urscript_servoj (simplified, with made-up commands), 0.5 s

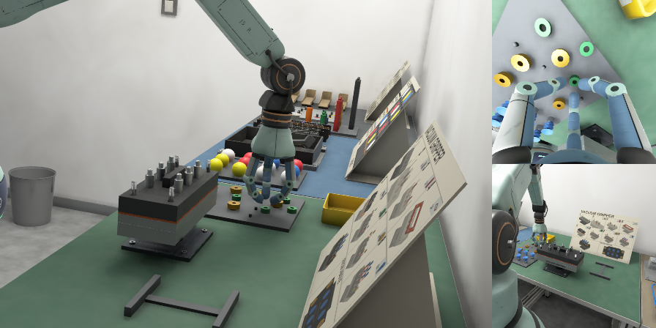R joints -16 48 77 -3 48 103, 556 168 41, -1 0 -100, 8 -100 0, 20, tips 0 -22 145, 14 8 144, -14 8 144. Torso joints 275. Base. Camera 529 -1017 401, -2 97 -24, 99 4 10
servoj([-0.2814, 0.8371, 1.3511, -0.0492, 0.8344, 1.8009])
rq_move(219)
set_thumb([0.000, -0.022, 0.145])
set_index([0.014, 0.008, 0.144])
set_middle([-0.014, 0.008, 0.144])
set_torso([0.275])
set_base([0.000, 0.000, 0.0000])

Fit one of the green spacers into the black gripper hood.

servoj([-0.2792, 0.8482, 1.3483, -0.0492, 0.8253, 1.7989])
rq_move(204)
set_thumb([0.000, -0.021, 0.147])
set_index([0.018, 0.011, 0.147])
set_middle([-0.018, 0.011, 0.146])
